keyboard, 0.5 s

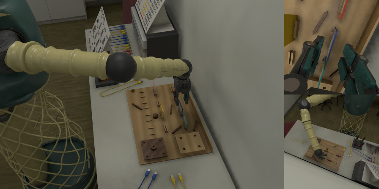R 167 1129 1110, 0 100 0, 98 0 18, 40. Base. Camera 2068, -3 70 72, 100 5 0

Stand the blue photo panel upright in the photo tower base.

> f25
